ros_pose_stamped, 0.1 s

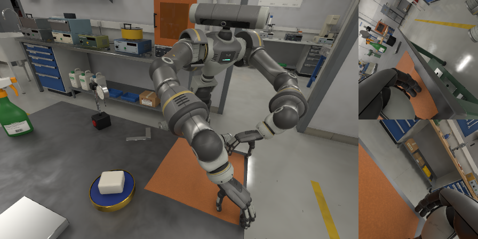R 795 -355 16, 17 -16 -97, 71 71 1, 48, tips 13 9 104, 17 70 106, 4 69 106, -11 70 102, -23 72 92. L 624 -184 15, 16 -21 -97, 70 71 -4, 47, tips 13 -9 104, 18 -69 105, 4 -69 105, -10 -71 102, -23 -72 92. Camera 953 -603 453, -76 37 -53, 40 91 6
right_pose: {position: {x: 0.7952, y: -0.3551, z: 0.0160}, orientation: {x: 0.381, y: 0.918, z: -0.041, w: 0.107}}
right_gripper: {position: 0.0479}
right_thumb: {thumb_x: 0.0130, thumb_y: 0.0091, thumb_z: 0.1045}
right_index: {index_x: 0.0174, index_y: 0.0696, index_z: 0.1055}
right_middle: {middle_x: 0.0037, middle_y: 0.0694, middle_z: 0.1056}
right_ring: {ring_x: -0.0107, ring_y: 0.0701, ring_z: 0.1021}
right_little: {little_x: -0.0228, little_y: 0.0721, little_z: 0.0918}
left_pose: {position: {x: 0.6243, y: -0.1836, z: 0.0152}, orientation: {x: 0.375, y: 0.917, z: -0.067, w: 0.114}}
left_gripper: {position: 0.0474}
left_thumb: {thumb_x: 0.0125, thumb_y: -0.0095, thumb_z: 0.1044}
left_index: {index_x: 0.0177, index_y: -0.0695, index_z: 0.1048}
left_middle: {middle_x: 0.0038, middle_y: -0.0695, middle_z: 0.1050}
left_ring: {ring_x: -0.0105, ring_y: -0.0705, ring_z: 0.1021}
left_little: {little_x: -0.0233, little_y: -0.0720, little_z: 0.0918}

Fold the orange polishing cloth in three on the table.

right_pose: {position: {x: 0.7959, y: -0.3559, z: 0.0123}, orientation: {x: 0.381, y: 0.918, z: -0.041, w: 0.107}}
right_gripper: {position: 0.0483}
right_thumb: {thumb_x: 0.0129, thumb_y: 0.0094, thumb_z: 0.1045}
right_index: {index_x: 0.0174, index_y: 0.0697, index_z: 0.1055}
right_middle: {middle_x: 0.0037, middle_y: 0.0693, middle_z: 0.1054}
right_ring: {ring_x: -0.0107, ring_y: 0.0702, ring_z: 0.1021}
right_little: {little_x: -0.0232, little_y: 0.0719, little_z: 0.0916}
left_pose: {position: {x: 0.6246, y: -0.1846, z: 0.0115}, orientation: {x: 0.375, y: 0.917, z: -0.067, w: 0.114}}
left_gripper: {position: 0.0475}
left_thumb: {thumb_x: 0.0124, thumb_y: -0.0095, thumb_z: 0.1044}
left_index: {index_x: 0.0178, index_y: -0.0697, index_z: 0.1052}
left_ring: {ring_x: -0.0104, ring_y: -0.0706, ring_z: 0.1021}
left_little: {little_x: -0.0230, little_y: -0.0721, little_z: 0.0915}
